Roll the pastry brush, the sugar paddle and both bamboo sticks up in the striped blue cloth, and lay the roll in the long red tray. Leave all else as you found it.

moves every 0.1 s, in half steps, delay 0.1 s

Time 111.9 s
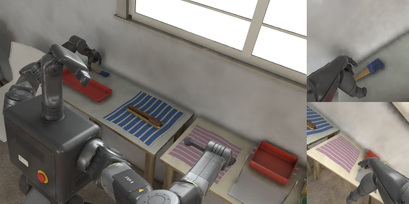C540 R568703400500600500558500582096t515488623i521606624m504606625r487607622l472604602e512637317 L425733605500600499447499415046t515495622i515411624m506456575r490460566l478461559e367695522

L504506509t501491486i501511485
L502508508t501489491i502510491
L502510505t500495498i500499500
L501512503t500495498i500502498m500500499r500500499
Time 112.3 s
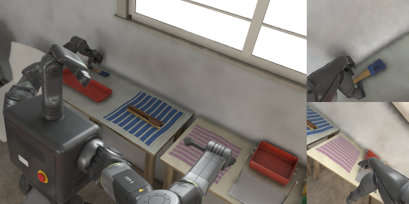C540 R568703400500600500558500582096t515488623i521606624m504606625r487607622l472604602e512637317 L426735607500600499447499415026t517482607i517425608m506456575r490460566l478461559e370695522

L500510500t500500499i500504499m499500500r500500501
L498506499t500497499i500502498r500500501
L498502499i500504500
Lt500499500r500500499
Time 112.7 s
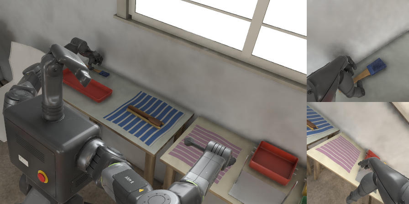C540 R568703400500600500558500582096t515488623i521606624m504606625r487607622l472604602e512637317 L426737607500600499447499415022t516479606i516427607m506456574r490460566l478461559e371696522

Lt500496499i501507498m501500497r500500497l501500498
Lt500499500i500501500m501500500r500500499l500500501
Lt500497499i500503499m501500500l500500501
Lt501501501i500498501r500500502
Lm500500501r500500501
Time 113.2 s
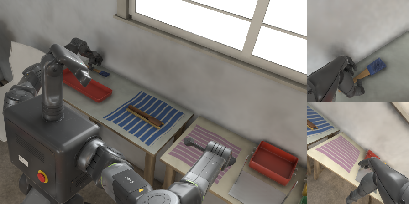C540 R568703400500600500558500582096t515488623i521606624m504606625r487607622l472604602e512637317 L426737607500600499447499415016t516475606i517432607m507456574r490460565l479461559e371696522

L499500497t500502501
L500504500
L500510500500498500500
L500514500
L500516500
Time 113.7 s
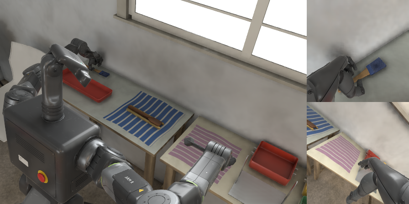C540 R568703400500600500558500582096t515488623i521606624m504606625r487607622l472604602e512637317 L426738607500600499447499415019t517477607i517430607m507456575r490460566l479461560e371697522

L500516500
L500514500
L498512499503500499500
L498508499
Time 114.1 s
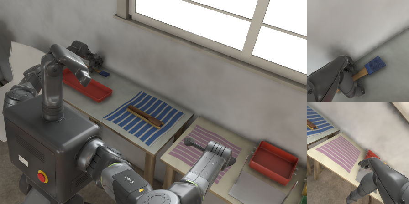C540 R568703400500600500558500582096t515488623i521606624m504606625r487607622l472604602e512637317 L427742607500600499448499415019t517477607i517430607m507456575r490460566l479461560e372698522

hold
hold
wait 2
L500500500
L498502499
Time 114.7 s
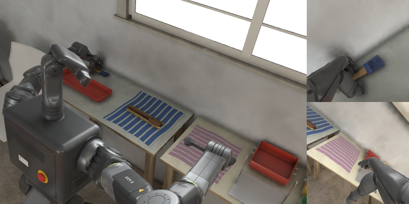C540 R568703400500600500558500582096t515488623i521606624m504606625r487607622l472604602e512637317 L426743607500600500448500415019t517477607i517430607m507456575r490460566l479461560e371699521

hold
L498500499
L500500500
hold
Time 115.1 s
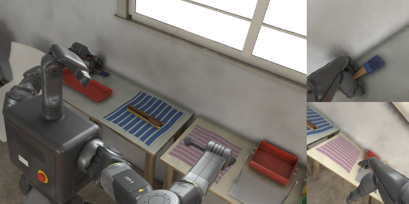C540 R568703400500600500558500582096t515488623i521606624m504606625r487607622l472604602e512637317 L426744607500600500448500415019t517477607i517430607m507456575r490460566l479461560e371699521

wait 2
L498500499
hold
L498502499
hold
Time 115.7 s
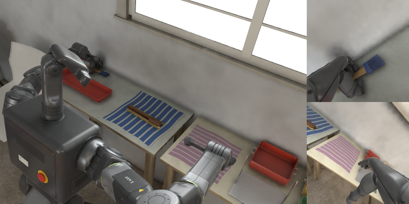C540 R568703400500600500558500582096t515488623i521606624m504606625r487607622l472604602e512637317 L426744607500600500448500415019t517477607i517430607m507456575r490460566l479461560e371699521

L499502497
hold
Li499499501
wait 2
Lt501495500i500504501
hold
Li501505500
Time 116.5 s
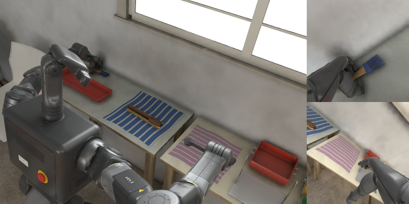C540 R568703399500600500558500582096t515488623i521606624m504606625r487607622l472604602e512637317 L427744607500600500448501415016t517474607i517431608m507456575r490460566l479461560e371699521

L498502499i500505500
Lt500499500i500505500
Lt500498500i500505500
Lt500497500i500500501
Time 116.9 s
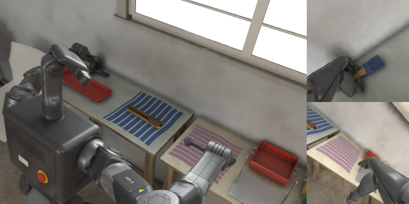C540 R568703399500600500558500582096t515488623i521606624m504606625r487607622l472604602e512637317 L427744607500600500448500415010t517471606i518437607m507456575r490460566l479461560e371699521

Lt500500499i500501500
Lt500498499i500503499m500500498r500500498l500500498
Lt501497498i501504498m500500497r500500497l501500497
L498500499m500500497r500500497
L498500499t500496499i501505499m500500497r500500497l501499497
Lm500500497r500500497
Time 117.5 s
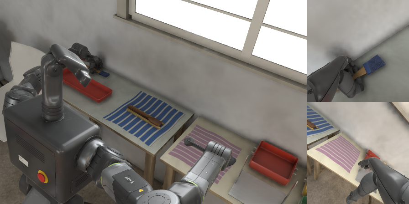C540 R568703400500600500558500582096t515488623i521606624m504606625r487607622l472604602e512637317 L427744607500600500448500415008t518470606i518438607m507456571r490460563l479461557e371699521

Lm500500497r500500497l500500498
Lm500500497r500500497l500500498
hold
Lm500500497r500499497l500499498
hold
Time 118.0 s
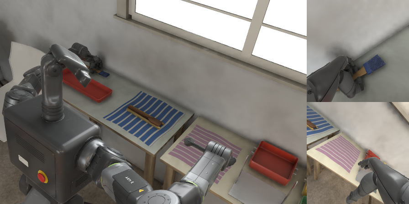C540 R568703399500600500558500582096t515488623i521606624m504606625r487607622l472604602e512637317 L427744607500600500448500415007t518469606i518438608m507456567r490460559l479460554e371699521

L498498499m500500497l500499498
L498496499m500499498r499499499
L499490497
L499484497
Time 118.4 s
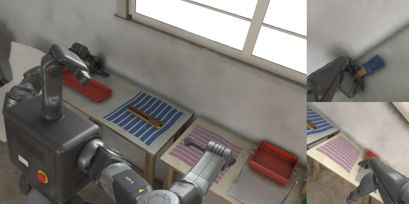C540 R568703400500600500558500582096t515488623i521606624m504606625r487607622l472604602e512637317 L426744607500600500448500415008t518469606i518438608m507456564r490459557l478459551e371699521

L498478499i501505497m500499499r500498499
L498478499
L498480499
L499480497
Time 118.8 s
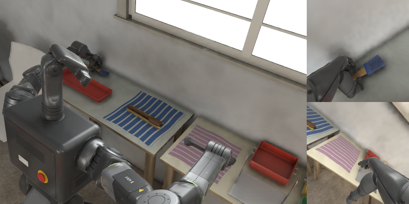C540 R568703400500600500558500582096t515488623i521606624m504606625r487607622l472604602e512637317 L426741607500600500448500415008t518469607i518438607m507455563r490457556l478458551e371698521

L498480499
L498480499
L496480498
L499478497500502500500
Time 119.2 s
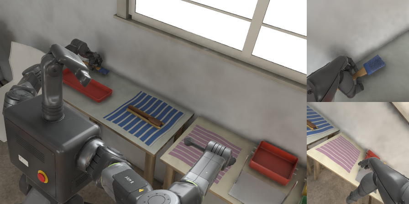C540 R568703400500600500558500582096t515488623i521606624m504606625r487607622l472604602e512637317 L426738607500600500448500415008t518469607i518438607m507455563r490457556l478458551e370697522

L499480497
L499482497
L496486498
hold
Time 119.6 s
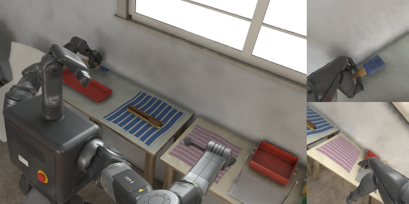C540 R568703400500600500558500582096t515488623i521606624m504606625r487607622l472604602e512637317 L426734607500600500447500415008t518469607i518438607m507455563r490457556l478458551e370696522

L498494499
hold
hold
L503494495
L506492489
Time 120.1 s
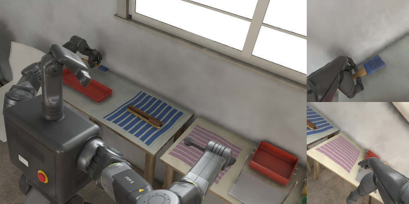C540 R568703400500600500558500582096t515488623i521606624m504606625r487607622l472604602e512637317 L426733607500600500447500415008t518469607i518438607m507455563r490457556l478458551e370695522

L509490480499502502500
L513488471497504501500
L521484461498504499500
L527482453500504500500
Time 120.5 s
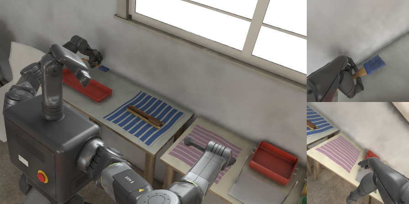C540 R568703400500600500558500582096t515488623i521606624m504606625r487607622l472604602e512637317 L428732603499600500446499416008t518469607i518438607m507455563r490457556l478458551e368696522

L534482445500504500500
L539482439500506500500
L545488433
L549492429e495504497
